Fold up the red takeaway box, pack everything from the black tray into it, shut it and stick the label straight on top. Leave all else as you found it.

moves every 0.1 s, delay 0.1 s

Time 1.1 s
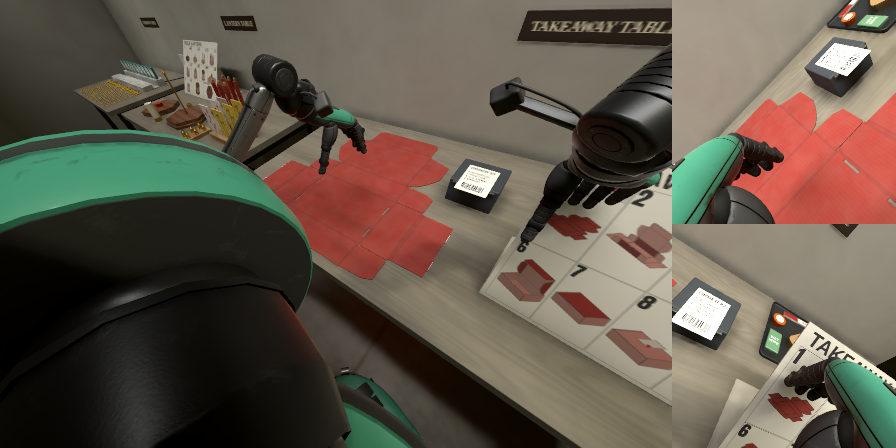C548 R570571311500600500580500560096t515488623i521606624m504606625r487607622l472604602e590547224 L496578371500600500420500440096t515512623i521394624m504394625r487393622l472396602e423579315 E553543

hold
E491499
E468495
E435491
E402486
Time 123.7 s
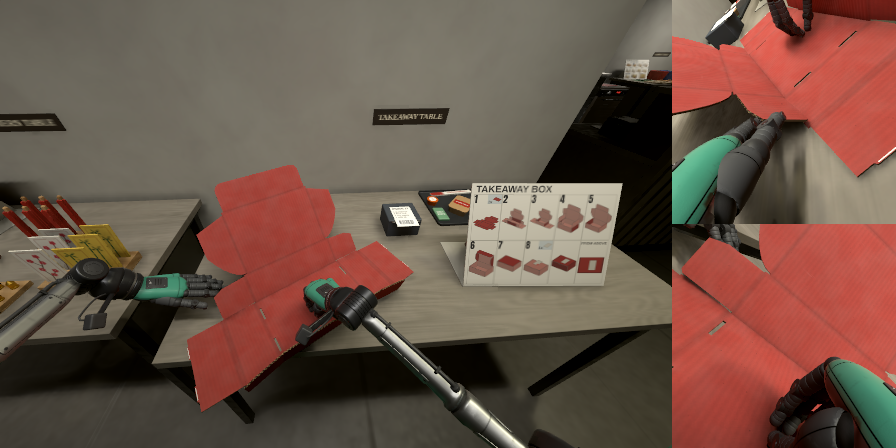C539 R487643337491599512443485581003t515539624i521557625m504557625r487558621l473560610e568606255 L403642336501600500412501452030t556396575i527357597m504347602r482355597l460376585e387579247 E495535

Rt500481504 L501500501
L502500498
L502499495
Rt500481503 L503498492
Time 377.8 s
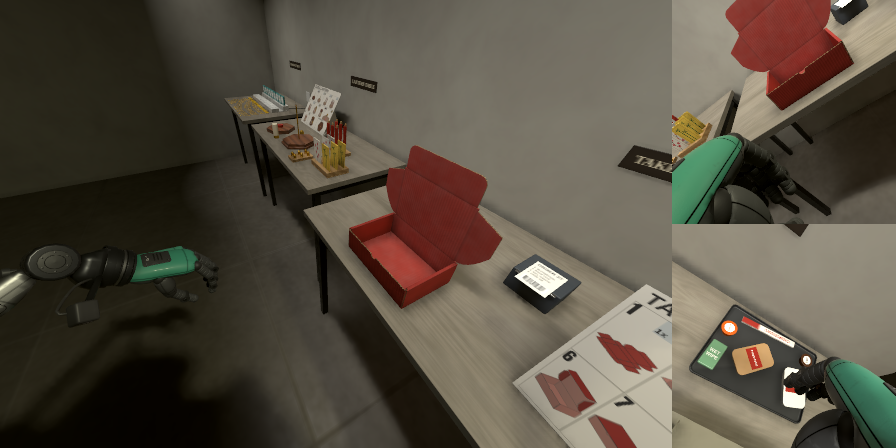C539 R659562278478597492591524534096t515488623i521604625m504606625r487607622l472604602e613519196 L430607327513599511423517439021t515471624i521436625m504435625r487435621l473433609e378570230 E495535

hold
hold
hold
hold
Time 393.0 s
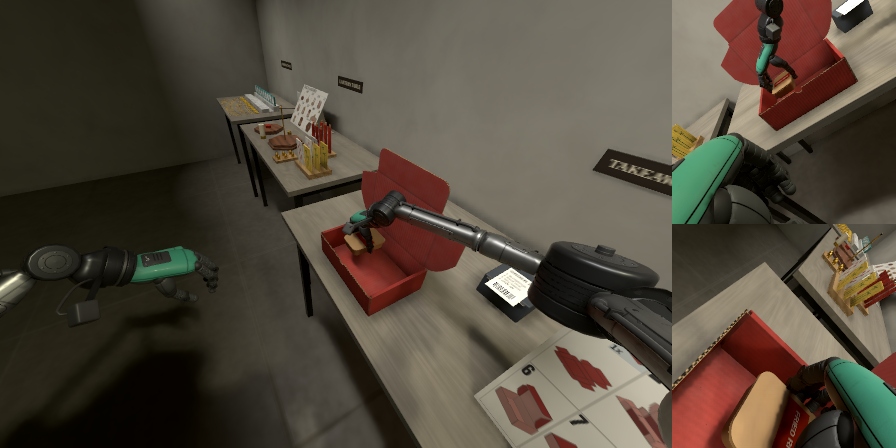C539 R522629387512599507453500588067t515505626i521587626m504588625r487589622l473587609e579564297 L430607327513599511423517438021t515471624i521435625m504435625r487435621l473433609e378570229 E495535

R502519501
R501512501t499515500i501490499
R500510500
R500509500
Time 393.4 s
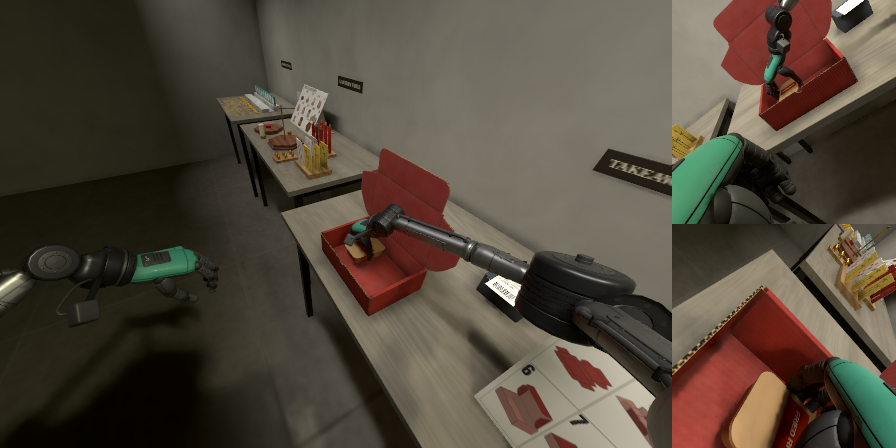C539 R523637388512599507453500588067t515505626i521587626m504588625r487589622l473587609e576567297 L430607327513599511423517439021t515471624i521435625m504435625r487435621l473433609e378570229 E495535

R500506500
R500504500t499511500i500493500m500496499
R500502500t500504500i500498500m500499500r500499500
Rt500499500i500501500m500501500r500501500
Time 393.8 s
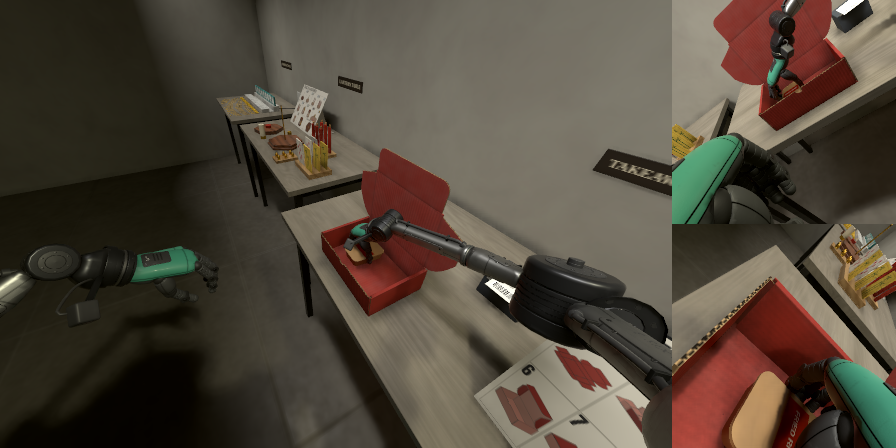C539 R523641388512599507453500588067t515505626i521587625m504588625r487589622l473587609e574569297 L430607327513599511423517439021t515471624i521435625m504435625r487435621l473433609e378570229 E495535

Ri500502500m500502500r500502500l500502500
Rt500499500i500502500m500502500r500502500l501500500
Rt500498501i500502500m500503500r500503500l500502500
Rt500494500i500507500m500507500r500507500l500506498
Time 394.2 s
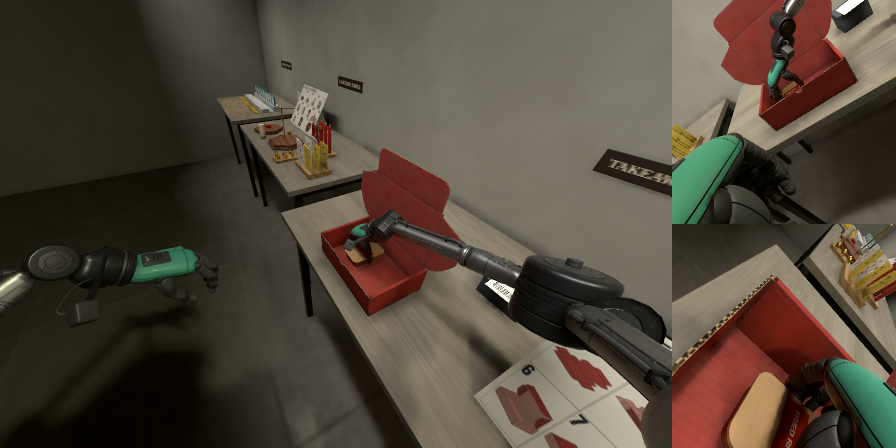C539 R523641388512599507453500588072t515502626i522589625m504590625r487591622l473587609e574569297 L430607327513599511423517439021t515471624i521435625m504435625r487435621l473433609e378570229 E495535

Rt500489498i500511500m500510500r500509500l499511496
Rl500509496
Rt500495499r500504500l499507497
hold
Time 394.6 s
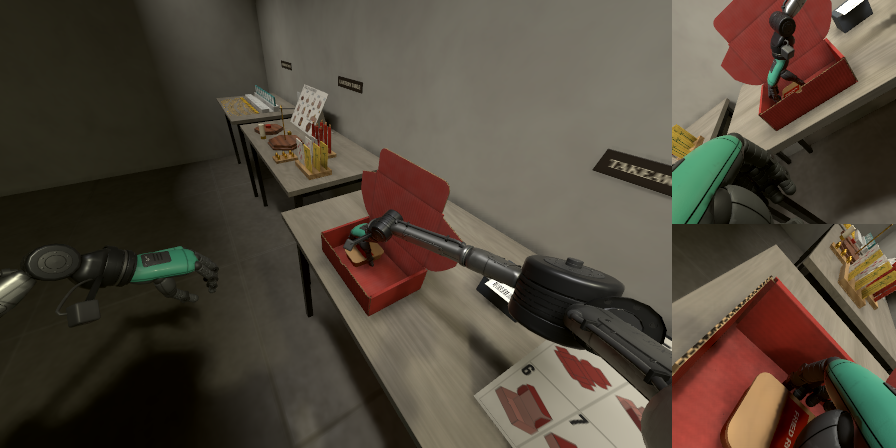C539 R523641388512599507453500588093t515492624i522600625m504600625r487600622l473597606e574569297 L430607327513599511423517439021t515471624i521435625m504435625r487435621l473433609e378570230 E495535

Rt500502500
hold
hold
hold
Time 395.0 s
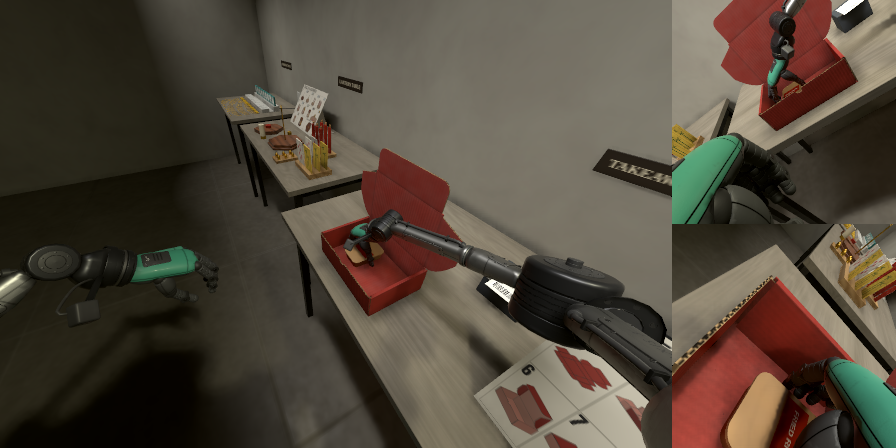C539 R523641388512599507453500588092t515494624i522601625m504600625r487601622l472600605e574569297 L430607327513599511423517439021t515471624i521435625m504435625r487435621l473433609e378570230 E495535

R500491499e505494502
R500480498
R499470498
R498463497
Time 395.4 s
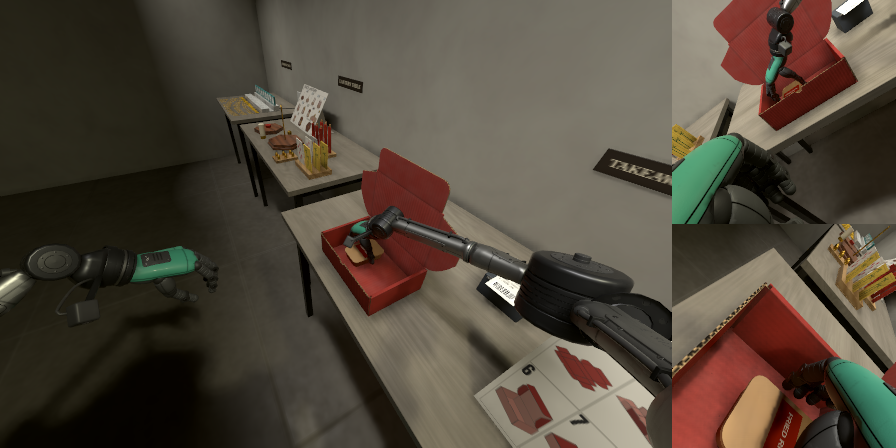C539 R522635388512599507453499588092t515494624i522601625m504600625r487601622l472600605e578565297 L430607327513599511423517439021t515471624i521435625m504435625r487435621l473433609e378570229 E495535

R499456495499501500500
R499452491499502500500
R501450486500502500500e519480499
R503451482500503500500
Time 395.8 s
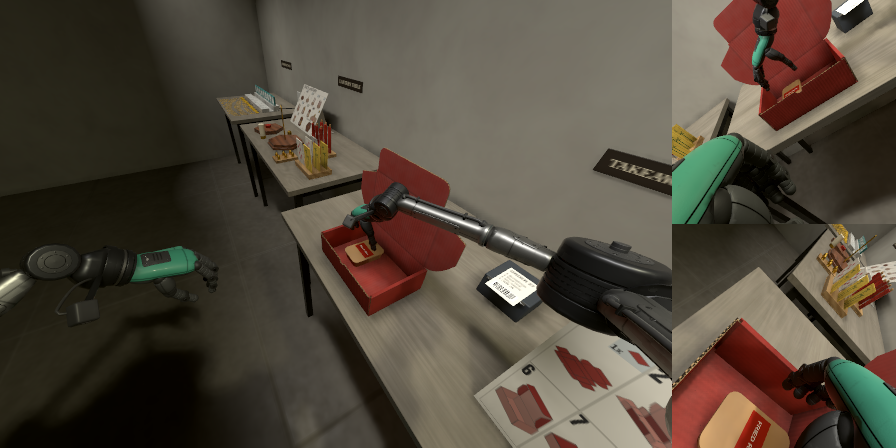C539 R522616385512599507455499589092t515494624i522601625m504600625r487601622l472600605e585558297 L430607327513599511423517439021t515471624i521435625m504435625r487435621l473433609e378570229 E495535

R503453478499504500500
R502457477499505500500
R502473485
R501491494
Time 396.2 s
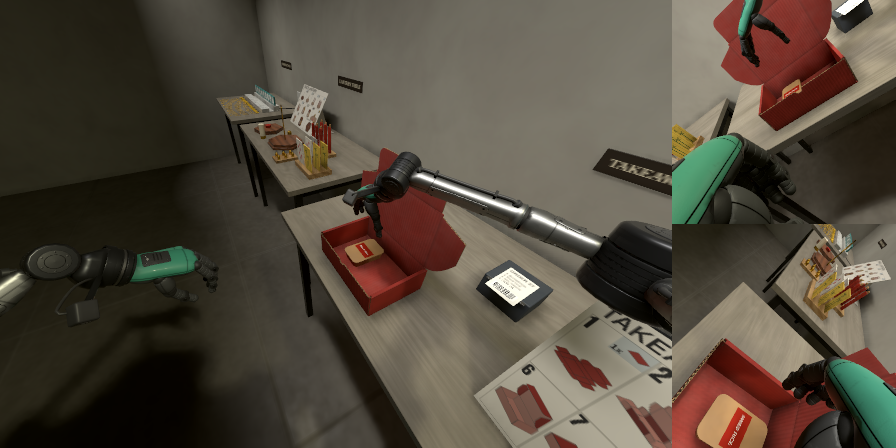C539 R523598377513599507460499592092t515494624i522601625m504600625r487601622l472600605e591553295 L430607327513599511423517439021t515471624i521435625m504435625r487435621l473433609e378570230 E495535

hold
hold
hold
R500499500
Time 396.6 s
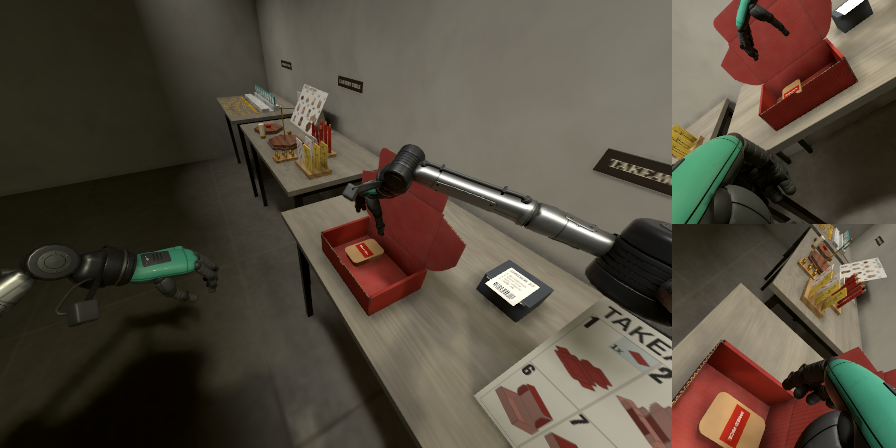C539 R523596375513599506460500592092t515494624i522601625m504600625r487601622l472600605e592552294 L430607327513599511423517439021t515471624i521435625m504435625r487435621l473433609e378570229 E495535

hold
R499499500
hold
hold
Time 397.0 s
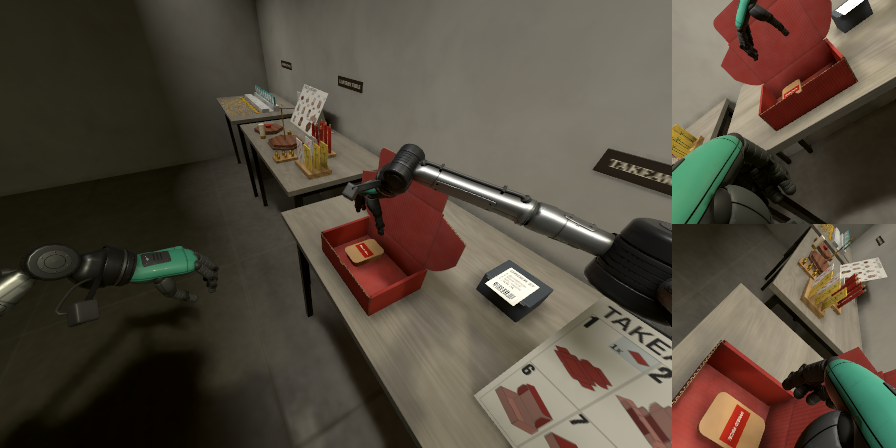C539 R523596375513599506460500592092t515494624i522601625m504600625r487601622l472600605e591552295 L430607327513599511423517439021t515471624i521435625m504435625r487435621l473433609e378570229 E495535

hold
R505484486500504500500
R511468471500508500500e519486491
R515463465500511501500
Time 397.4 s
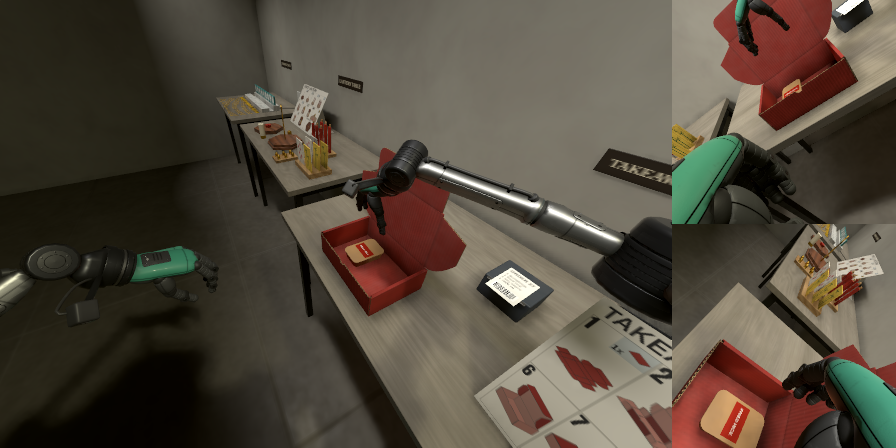C539 R525589369513599505466499594092t515494624i522601625m504600625r487601622l472600605e596550292 L430607327513599511423517439021t515471624i521435625m504435625r487435621l473433609e378570229 E495535

R518466464499512501500
R522470464499513501500
R526473464499515501500
R529475463499516501500
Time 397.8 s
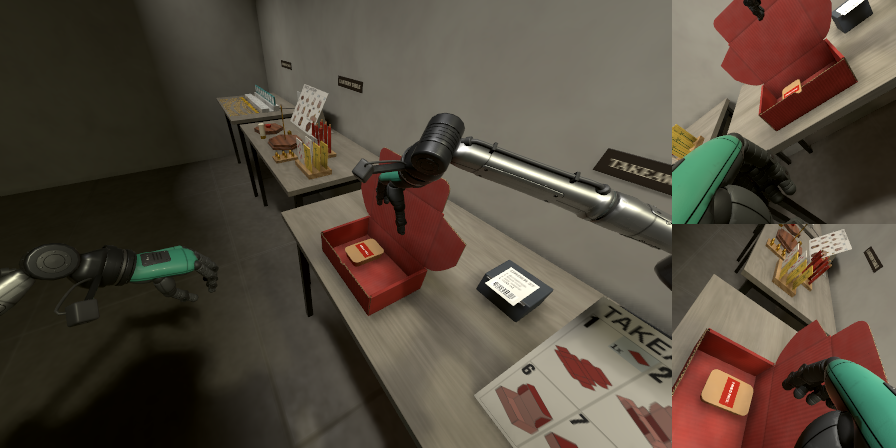C539 R534576354511599503485499599092t515494624i522601625m504600625r487601622l472600605e605545285 L430607327513599511423517439021t515471624i521435625m504435625r487435621l473433609e378570229 E495535

R531477463499516501500
R536480465499517501500e522487475
R540483469499518501500
R542485473499519501500
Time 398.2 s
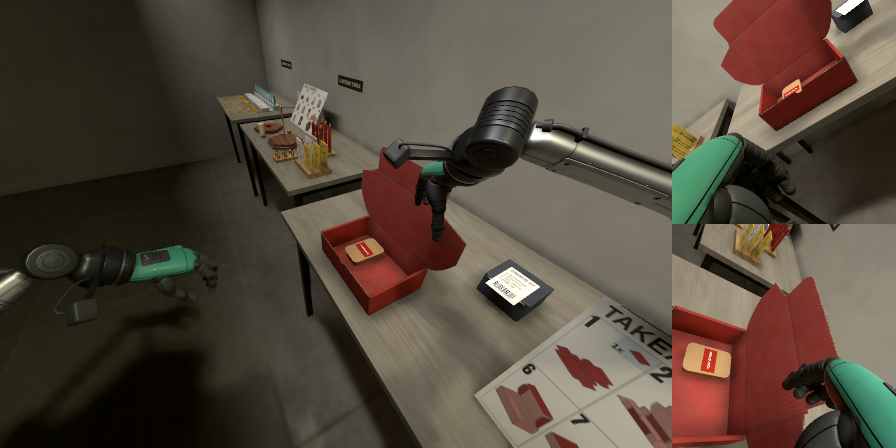C539 R547568340510600501507498600092t515494624i522601625m504600625r487601622l472600605e613541277 L430606327513599511423517439021t515471624i521435625m504435625r487435621l473433609e378569229 E495535

R542487476499519501500
R544489479499519501500
R547490482500519502500
R549492486500519502500
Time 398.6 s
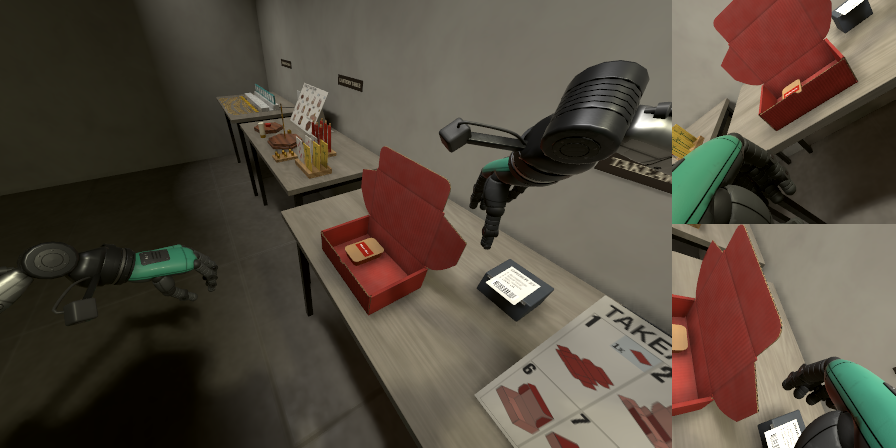C539 R568562329506600499538499592092t515494624i522601625m504600625r487601622l472600605e623536258 L430606327513599511423517439021t515471624i521435625m504435625r487435621l473433609e378569229 E495535

R551494490500519501500
R552496494501519501500
R552499496501518501500
R550502495501518501500
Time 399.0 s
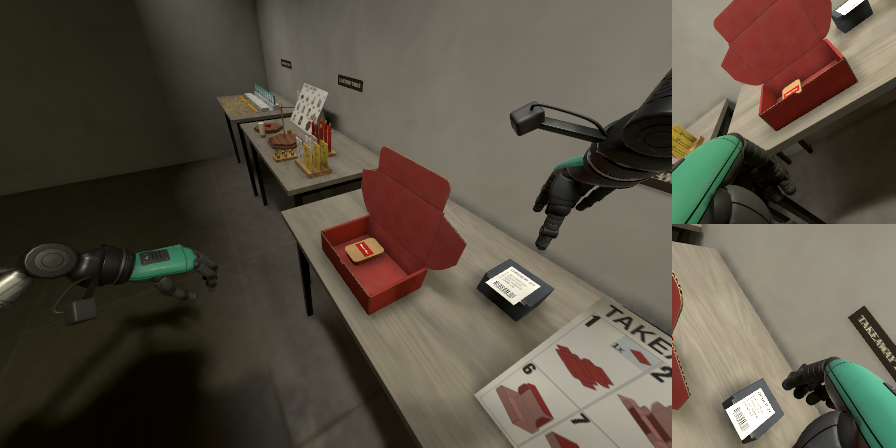C539 R587560326504600498560499580092t515494624i522601625m504600625r487601622l472600605e626534247 L430606327513599511423517439021t515471624i521435625m504435625r487435621l473433609e378569229 E495535

R549505492501518501500
R549507490501519501500
R549507489501519501500
R548507486501518500500
